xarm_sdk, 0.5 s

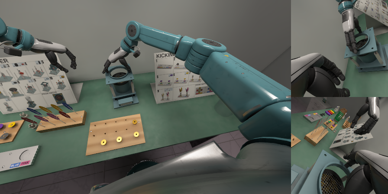R 617 -27 183, 0 3 -100, 28 96 3, 96, tips 3 -8 121, 24 129 112, 4 114 125. L 634 189 253, 0 0 -100, -59 80 0, 19, tips 15 -30 125, 21 -64 126, 4 -64 125. Base. Head -19 53. Camera 155 -24 532, 57 -20 -80, -33 -95 0
right.set_servo_cartesian([617.5, -27.2, 183.3, 178.2, -0.7, 163.5])
right.set_gripper_position(850)
right.move_thumb(2.9, -8.1, 121.2)
right.move_index(24.4, 128.5, 111.9)
right.move_middle(3.7, 113.9, 125.4)
left.set_servo_cartesian([634.1, 189.2, 252.7, -180.0, 0.1, -143.6])
left.set_gripper_position(172)
left.move_thumb(15.0, -29.8, 124.5)
left.move_index(21.2, -64.3, 125.8)
left.move_middle(3.7, -64.1, 125.1)
base.move(0.0, 0.0, 0.0)
head.move(-19.0, 52.8)

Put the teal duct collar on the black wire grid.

right.set_servo_cartesian([617.2, -27.4, 179.2, 178.2, -0.6, 163.5])
right.move_thumb(2.6, -5.9, 121.7)
right.move_index(24.4, 128.5, 112.1)
right.move_middle(4.4, 111.2, 125.9)
left.set_servo_cartesian([634.1, 189.2, 252.7, -179.9, 0.0, -143.6])
left.set_gripper_position(173)
left.move_thumb(15.0, -29.9, 124.5)
left.move_index(21.2, -64.7, 125.8)
base.move(0.0, -0.1, 0.0)
head.move(-18.8, 52.8)
